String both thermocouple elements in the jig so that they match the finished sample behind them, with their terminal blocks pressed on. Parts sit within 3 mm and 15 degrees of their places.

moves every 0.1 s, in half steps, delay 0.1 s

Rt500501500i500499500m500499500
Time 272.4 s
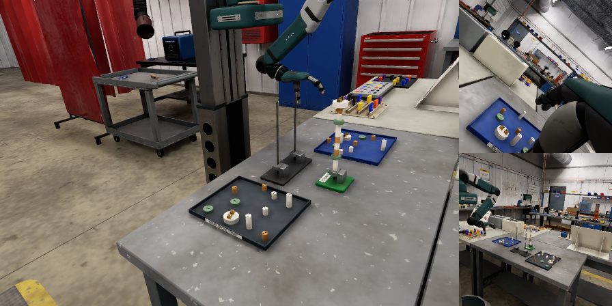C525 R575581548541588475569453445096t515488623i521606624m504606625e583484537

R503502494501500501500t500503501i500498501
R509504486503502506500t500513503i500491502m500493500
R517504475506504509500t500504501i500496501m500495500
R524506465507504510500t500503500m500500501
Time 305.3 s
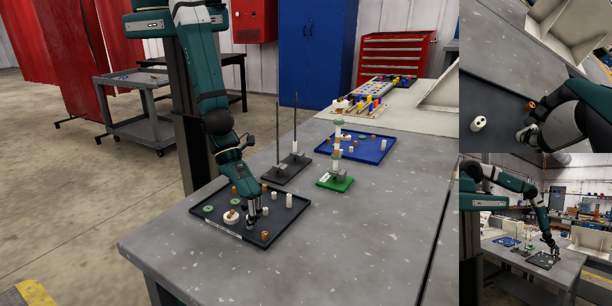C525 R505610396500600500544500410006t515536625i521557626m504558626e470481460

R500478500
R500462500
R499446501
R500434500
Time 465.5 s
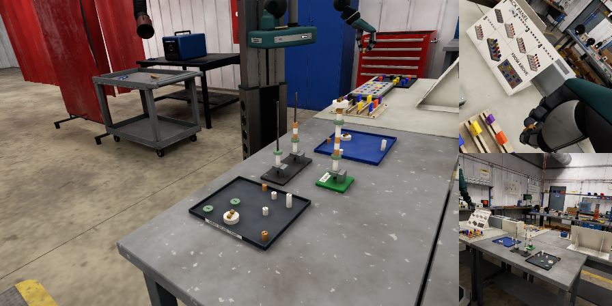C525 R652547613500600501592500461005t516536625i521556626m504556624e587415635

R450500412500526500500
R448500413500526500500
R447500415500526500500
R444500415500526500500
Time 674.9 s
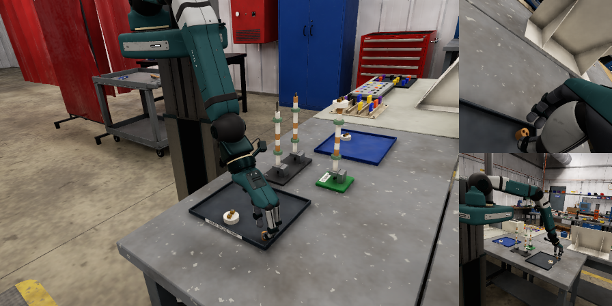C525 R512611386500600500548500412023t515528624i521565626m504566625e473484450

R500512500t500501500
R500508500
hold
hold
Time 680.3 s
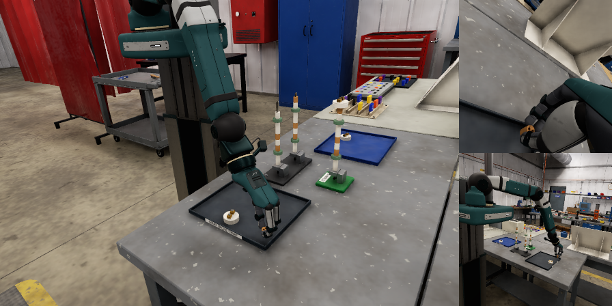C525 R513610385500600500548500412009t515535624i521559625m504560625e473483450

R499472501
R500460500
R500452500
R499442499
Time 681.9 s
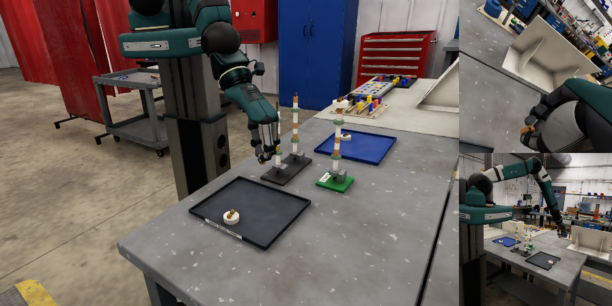C525 R513560385500600500548500412009t515536624i521559625m504560625e468440459

R500438500t500502500
R500444500
R499454499
R500466500
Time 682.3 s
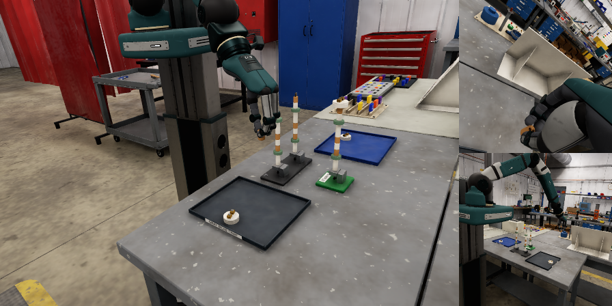C525 R513548385500600500548500412009t515536624i521559625m504560625e466433463

R500478500
R500490500
hold
R500498500
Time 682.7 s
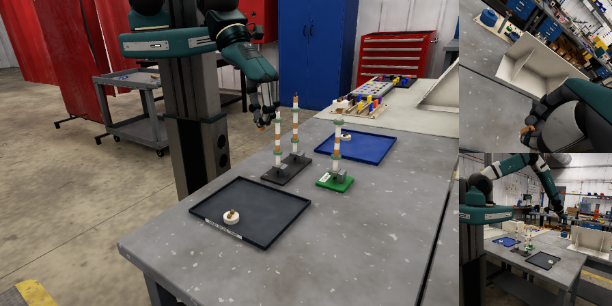C525 R513545385500600500548500412009t515536624i521559625m504560625e465431464

hold
B499500499
B491500495
B476500487
B461501478
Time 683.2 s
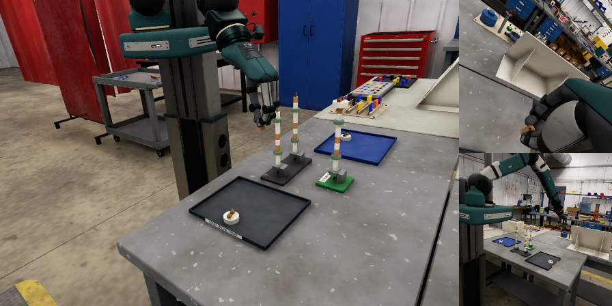C525 R513546388500600501547500412009t515536624i521559625m504560625e467431468

R501496507 B452501473
Rt501502499 B451501473
B458501476
B471501483
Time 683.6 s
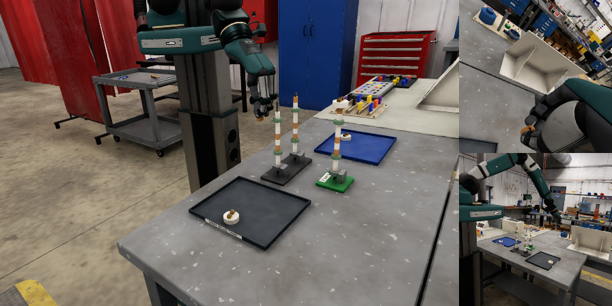C525 R513545400500600500540500408008t515536624i521559625m504560625e472431482

R500502497 B487501493
hold
hold
hold
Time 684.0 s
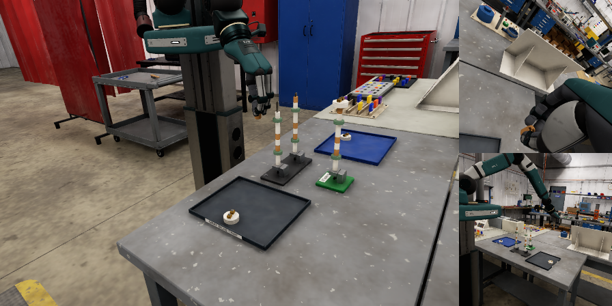C525 R512546401500600500539500408008t515536624i521559625m504560625e473431485

hold
hold
hold
hold
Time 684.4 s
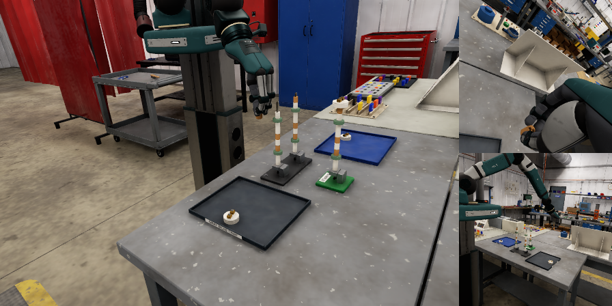C525 R513545402500600500539500408008t515536624i521559625m504560625e474431485

R506500517500498500500 B500500500
R511500537500496500500
R516500557500492500500
R519500571500490500500
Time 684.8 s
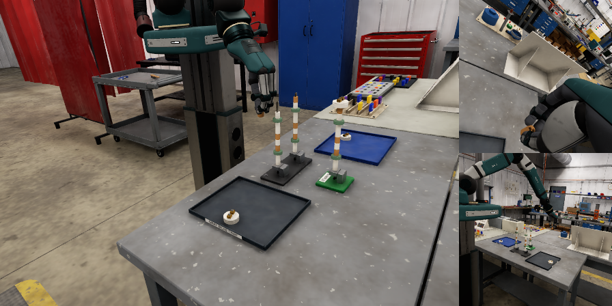C525 R515546409500600500542500409008t515536624i521559625m504560625e475428488

R522502579500490500500
R525502585500488500500
R528502588501486501500
R528502588501486501500
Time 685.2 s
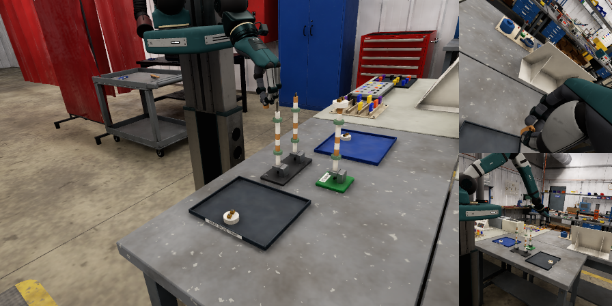C525 R520546427500600499550500413008t515536624i521559625m504560625e477422495

R529502589500486500500
R529500589500484500500
R529502589501484501500
R529504587500484500500
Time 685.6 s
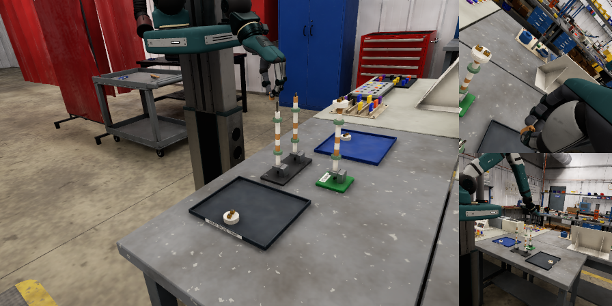C525 R526546445499600499560500420008t515536624i521559625m504560625e480417502

R526504578500486500500i499498500m500499500
R522504565501488501500t500503500i499497500
R515512541501492501500t500502500
R510518518i500498499
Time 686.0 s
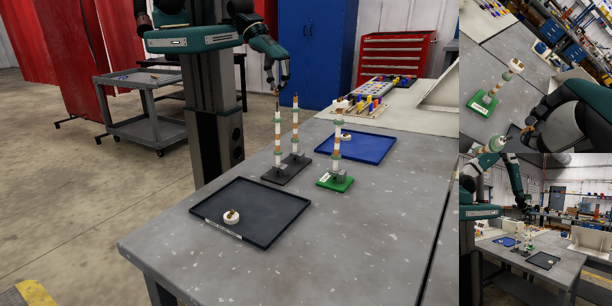C525 R530548459499600499567500426008t515536624i521558625m504560625e483416507

R506514506t501503499i500497499m500499500
hold
R500500503500500500500t501504499
hold
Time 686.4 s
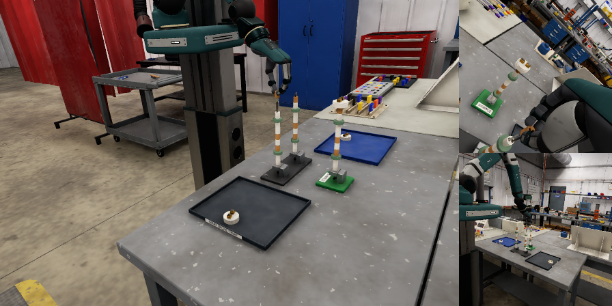C525 R530550459499600499567500426008t515536624i521558625m504559625e484417506

R500500500
Rt500503499
R501500499
hold
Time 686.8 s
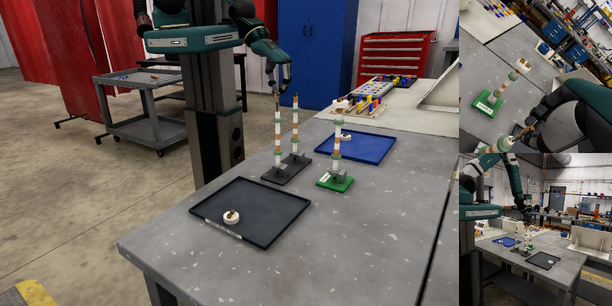C525 R530550459499600499567500426008t515536624i521558625m504559625e484417506

hold
R500500500
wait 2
R499504499499502499500
R499508499499502496500
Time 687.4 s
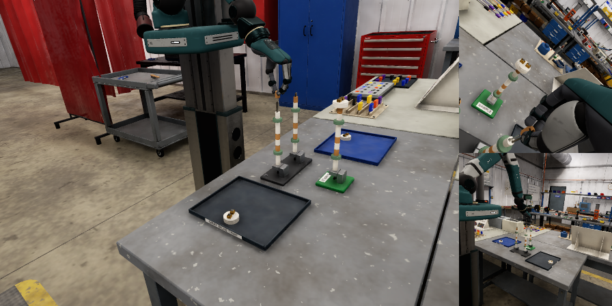C525 R531550459500600499567500426008t515536624i521558625m504559625e484417506

R497508500499502496500
R497508500499502496500
hold
R500502500500500500500
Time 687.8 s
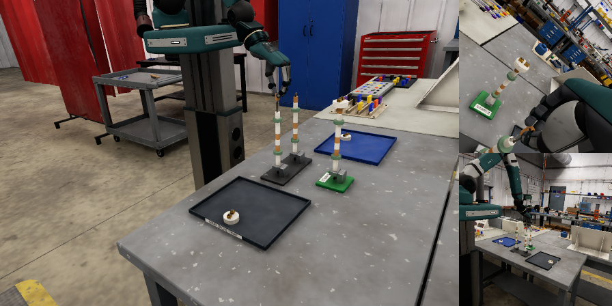C525 R530552459502600498565497424008t515536624i521558625m504559625e485419505

R500500500
hold
hold
hold
R499500501
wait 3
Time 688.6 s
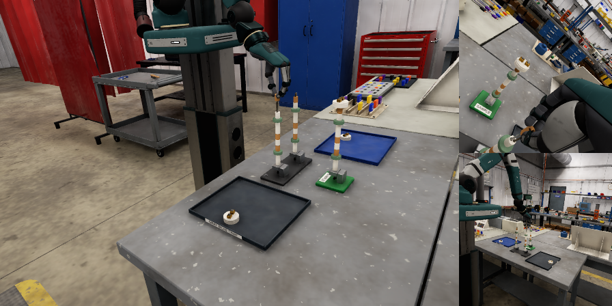C525 R530552459502600498566497425008t515536624i521558625m504559625e485419505

hold
R499500501
R499502501
R500504500
R500504500
R500504500
hold
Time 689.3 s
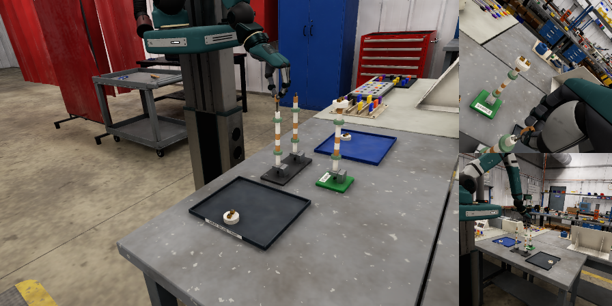C525 R530553459502600498566497425008t515536624i521558625m504559625e486419504

R500504500
R499504501
R499504501
hold
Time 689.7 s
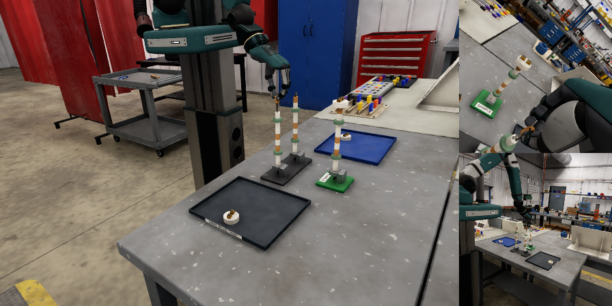C525 R530553459502600498566497425008t515536624i521558625m504559625e486420504

hold
hold
R500502500
R500506500
R500508500
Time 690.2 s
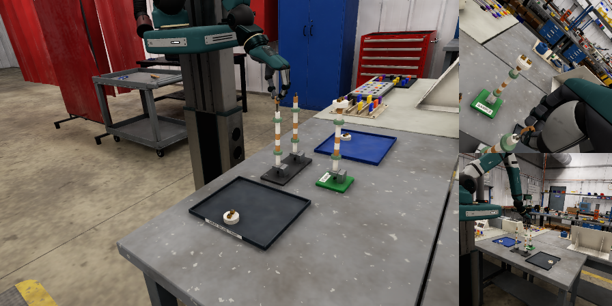C525 R530554459502600498566497425008t515536624i521558625m504559625e486420503

R499510501
R499510501
R500512500
R500512500
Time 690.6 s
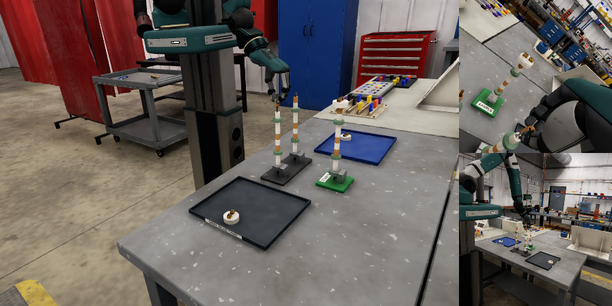C525 R530556459502600498566497425008t515536624i521558625m504559625e487422502

R500510500
hold
R500502500
R500502500
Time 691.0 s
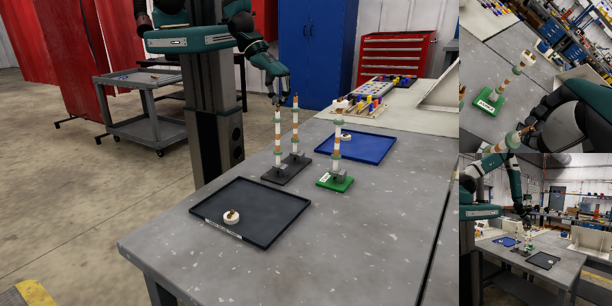C525 R530558459502600498566497425008t515536624i521558625m504559625e488423501

hold
hold
hold
Rt500501500i500499500
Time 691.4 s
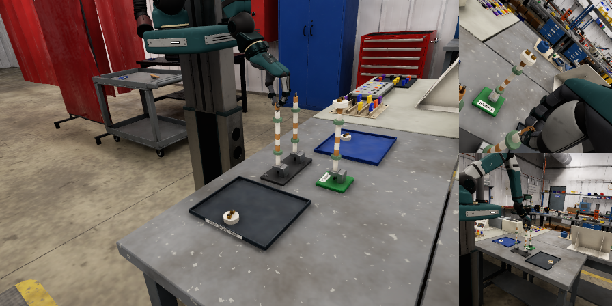C525 R530558459502600498566497425008t515536624i521558625m504559625e488423501

Rt501500500i500501500
Rt500498500i500502500m500502500
Rt500496500i500504500m500505500
Rt500489500i500511500m500511500
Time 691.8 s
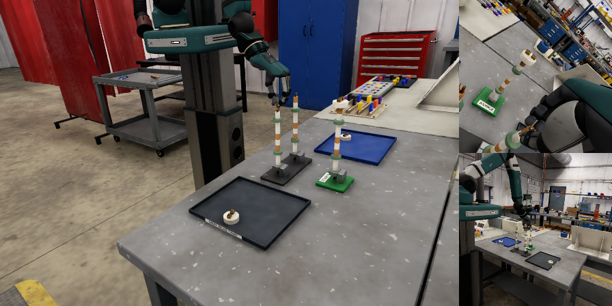C525 R530558459502600498566497425011t515534624i521560625m504560625e488423501

Rm500508500
Rm500505500
Ri500502500
hold
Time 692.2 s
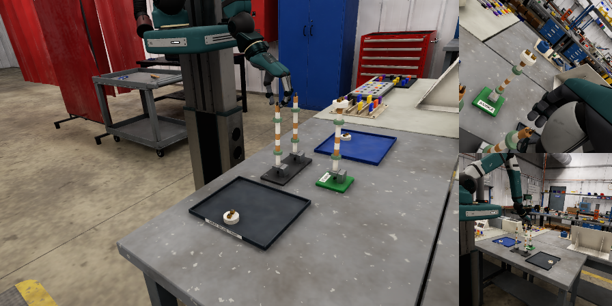C525 R530558459502600498566497425030t515524624i521570625m504570625e488423501

hold
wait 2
R500482500t500499500m500501500
R499464499i500501500
R492452489500504500500
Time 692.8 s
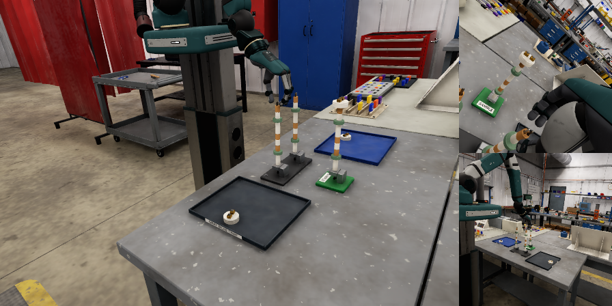C525 R530555459502600498566497425032t515524624i521570625m504570625e486421503

R485450473500508500500t500498500i500502500m500502500
R475472449501512501500
R465496430501516501500t500498500i500502500m500502500
R461510420500518500500
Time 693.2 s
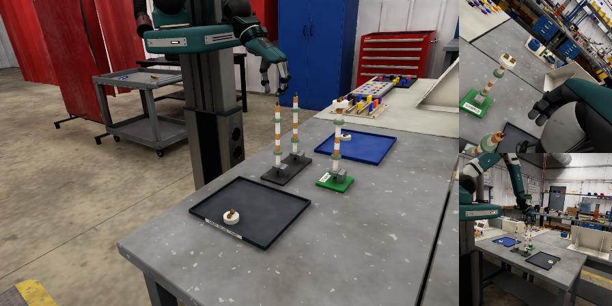C525 R525549449502600499559498419035t515522624i521572625m504572625e481418502

R458510418500516500500t500498500i500502500m500502500
R454510422499516501500
R450510423500516500500t500498500i500502500m500502500
R446510425500518500500i500501500
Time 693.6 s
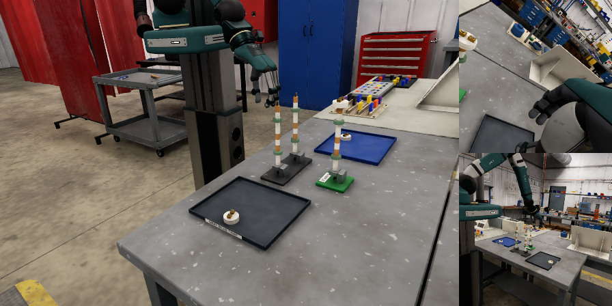C525 R516551432501600499548499412039t515520624i521574625m504574625e477422494

R441510426500516500500t500498500i500502500m500501500
R438508429499516501500i500501500m500501500
R437508433500516500500t501498500i500502500m500502500
R438510434500516500500i500501500
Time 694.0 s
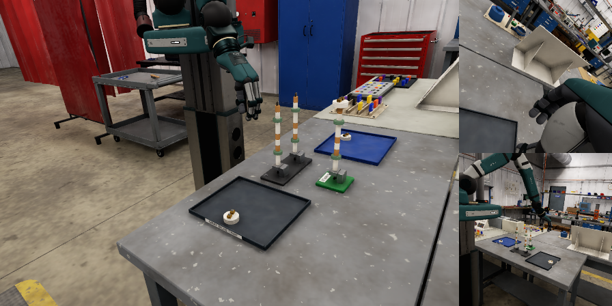C525 R504553417501600499537499407042t515518624i521576625m504576625e471427487

R441518437499514501500t500498500i500502500m500502500
R452542451499510501500i500501500
R466566469500508500500t500498500i500502500m500501500
R482580484i500501500m500501500
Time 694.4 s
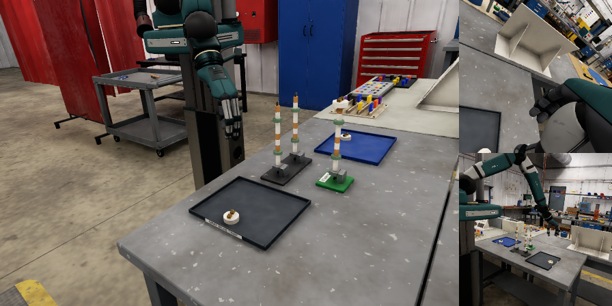C525 R494562407500600500529500404046t515516624i521578625m504578625e468436480

R492586494t500498500i500502500m500502500
R497588500
R500586500t500498500i500502500m500502500
R500586500
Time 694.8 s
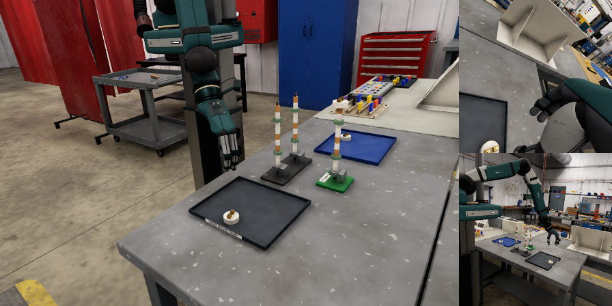C525 R494581406500600500529500404050t515515624i521580625m504580625e470450472

R499586501t500498500m500501500
R499578501i500501500m500501500
R500566500
R500546500
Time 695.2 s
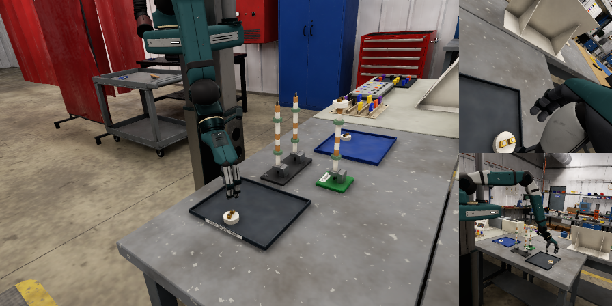C525 R494598406500600500529500404053t515513624i521581625m504581625e471465469

R499530501
R499516501
hold
hold
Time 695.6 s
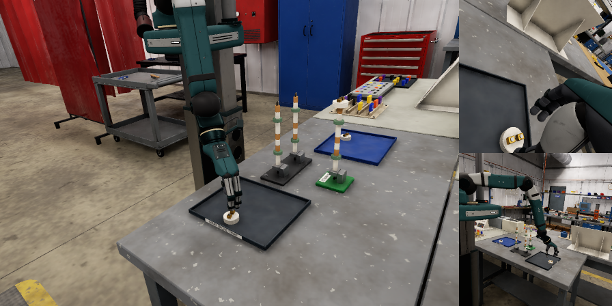C525 R494602406500600499529499404053t515513624i521581625m504581625e471469468

hold
R500504500
R500510500m500499500
R500518500
R501522499t500501500i500499500m501500500
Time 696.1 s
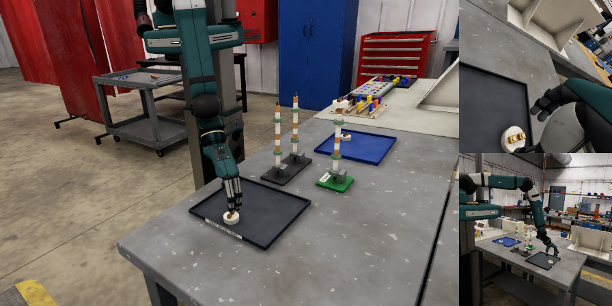C525 R494604406500600500529500404053t515513624i521581625m504581625e471472468

R501524499m500499500
R500528500m500499500
R499526499t500505500i500497500m500498500
R499526501t500500501i500499500m500501500
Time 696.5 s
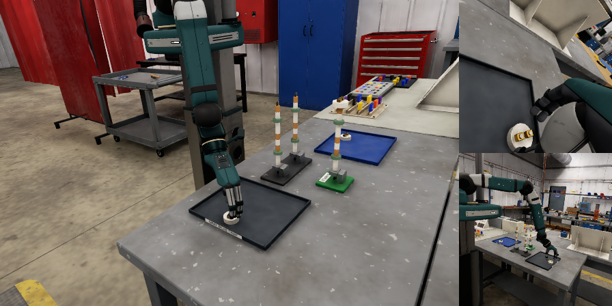C525 R494610406500600500529500404050t515514624i521579625m504579625e471477467

R500522500t500504500i500497500m500499500
R500520500t500499500i500499500
R499514499i499500500
R499510501t500499500i500501500
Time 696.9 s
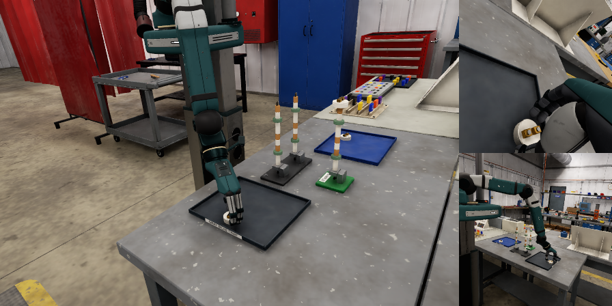C525 R494614406500600500529500404047t515516624i521578625m504579625e471482467

R500504500
hold
hold
Rt500505500i500495500m500495500
hold
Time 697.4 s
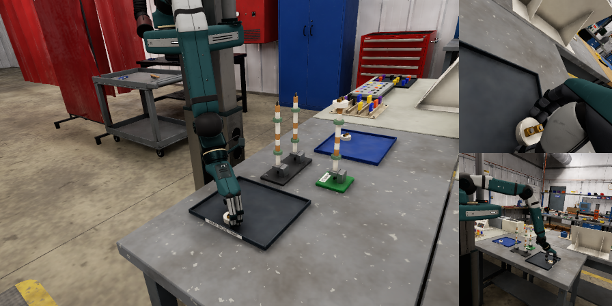C525 R494615406500600500529499404046t515516624i521577626m504577625e471482467

Rt500505500i500495500m500495500
Rt500504500i500495500m500495500
Rt500504500i500495500m500495500
Rt500499500i500494500m500498500
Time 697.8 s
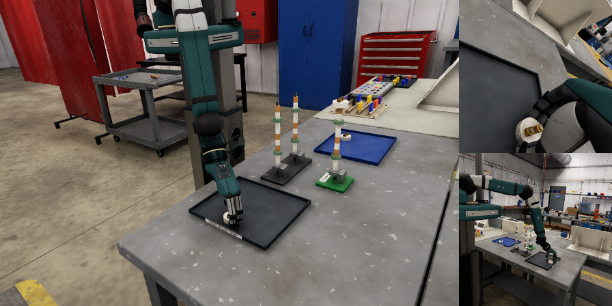C525 R494615406500600499529499404035t515521625i521571626m504571625e471482467

Rt500503500i500498500
Rt501508499i500497499m500499499
Rt501510498
Rt500507499
Rt500507499i500495499m500496500
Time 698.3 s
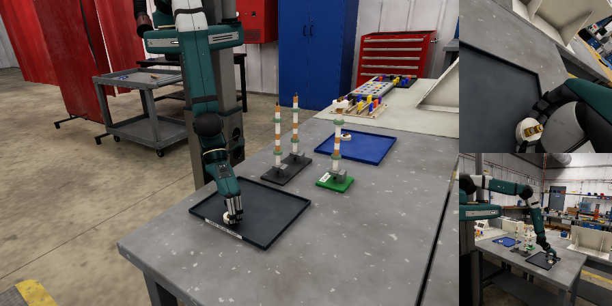C525 R494615406500600500529499404034t515522624i521571626m504572625e471482467

hold
hold
hold
R500488500t501509499i499494499m500496499
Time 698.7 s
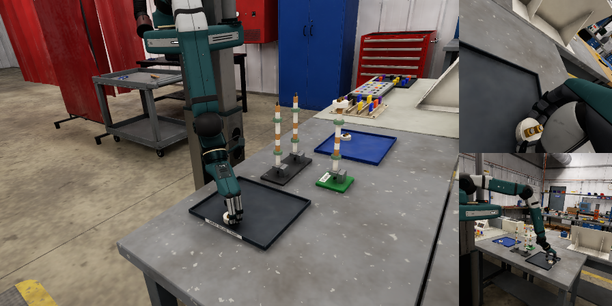C525 R494615406500600499529499404034t515522624i522570625m504571626e471482467

R500474500t501510498
R500458500
R500446503
R500438500t500510498i500493498m500496498
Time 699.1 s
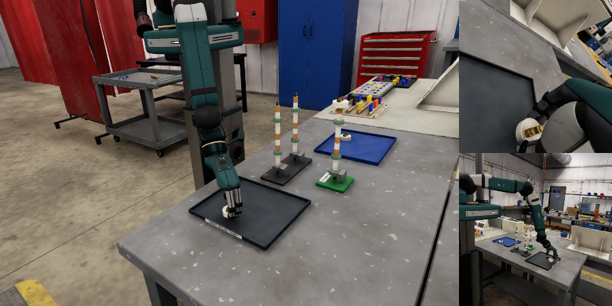C525 R494607406501600499529499404033t515522624i521570626m504571626e471474468

R500436500
R499434501
R499432501t501512498
R500432500t501513497i499493499m501495499
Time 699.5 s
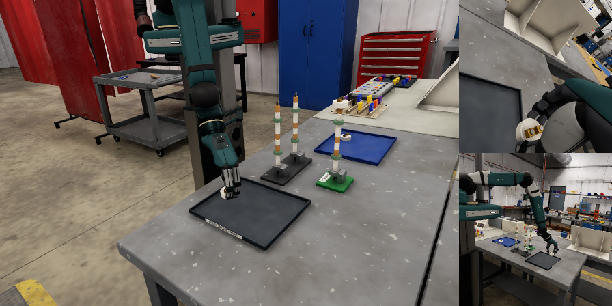C525 R494592406501600499529499404033t515522624i522569625m504571625e470461469

R499434499t501514497i499492499
R499434499i499492498
R500434500
R501432501
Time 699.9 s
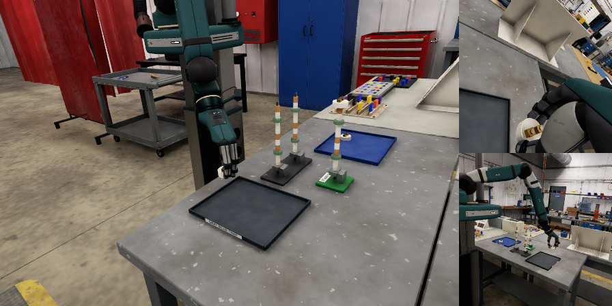C525 R494578406501600499528499404033t515522624i521569625m504571625e469448473

R501432501
R500432500t500511498i500493499
R500432500t500509498i500495499m500496499
R500432500t500511498i500494499m500495499
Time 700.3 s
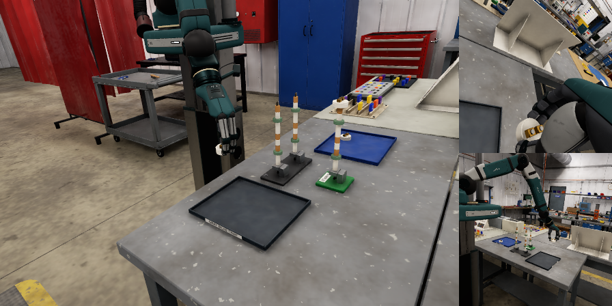C525 R494563406501600499529499404033t515522624i521569625m504571625e468437479

R500434500t501512497i499493498
R500440500t501514497i499492498m500494498
R500450500
R500464500
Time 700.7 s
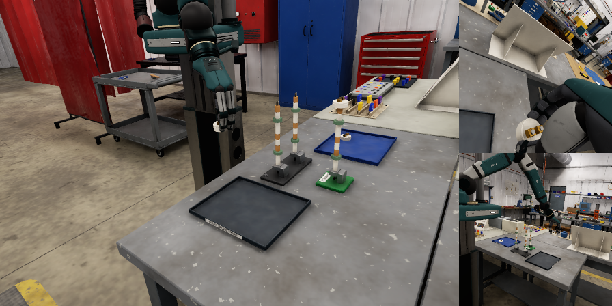C525 R494550406501600499529499404032t515522624i521569625m504571625e466428484

R500476500t501511498i500493499m500495499
R500488500t501509499i500495499m500496499
hold
hold
